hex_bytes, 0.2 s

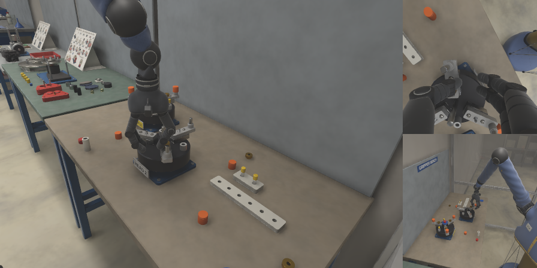R -134 398 648, 0 100 0, -99 0 -12, 31, tips 0 -28 176, 15 25 178, -15 25 178. Base. Camera 540, 2 48 88, 100 -5 0

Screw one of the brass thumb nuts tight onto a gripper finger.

7637FD80280B7F96FED1480080D7FD800800800800800800800800800
